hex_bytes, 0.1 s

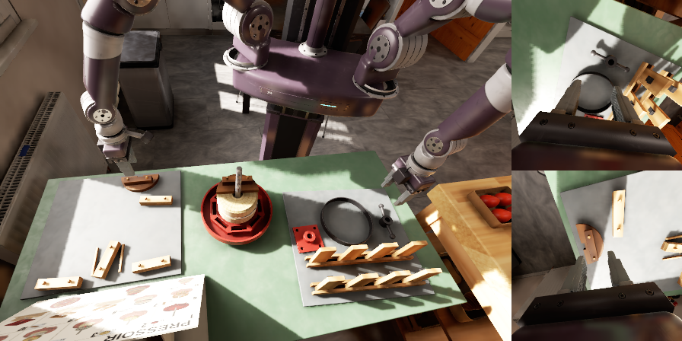R -333 629 469, 1 100 -1, 16 -1 -99, 40. L 468 598 397, 0 100 0, 27 0 -96, 56. Base. Camera 760, 7 80 60, 100 -9 0

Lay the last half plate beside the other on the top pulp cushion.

7647CB88280A81A7E6929800800800800800800677800800800
